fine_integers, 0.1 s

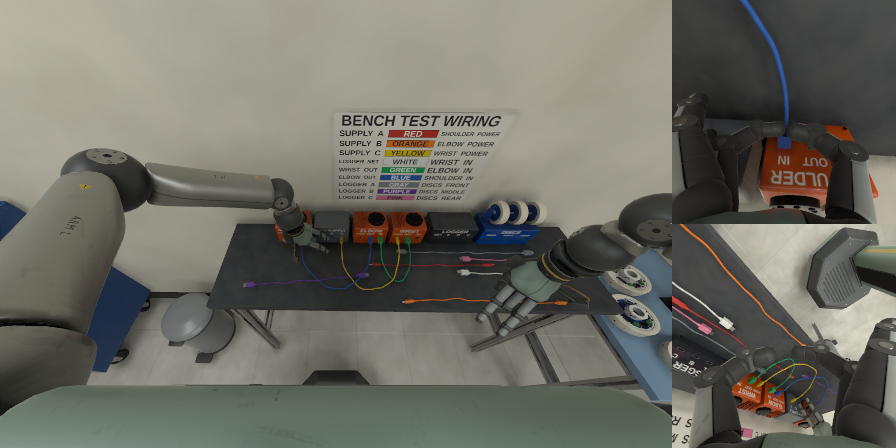R 344 -400 163, 5 17 -98, -82 58 6, 15, tips 0 -17 129, 23 100 131, 0 16 131, -23 96 135. L 577 118 35, 25 -4 -97, 5 100 -2, 0, tips 0 11 128, 23 -87 140, 0 -6 130, -23 -88 140. Base. Head 0 51. Camera 127 -2 707, 63 0 -78, 0 -100 0
34377,-39990,16290,-13778,26763,1964,1511,0,-1720,12871,2303,10013,13141,0,1561,13050,-2303,9568,13509,57655,11779,3456,675,28890,-435,0,0,1143,12841,2303,-8676,14003,0,-603,13043,-2303,-8767,13969,0,0,0,17,8902

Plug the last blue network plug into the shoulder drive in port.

34467,-39977,16259,-13781,26765,1985,1515,0,-1708,12949,2303,10302,12856,0,1604,13091,-2303,9967,13148,58256,11789,3581,659,28844,-449,0,0,343,12441,2303,-8376,14203,0,697,12243,-2303,-8267,14269,7,5,3,29,8878
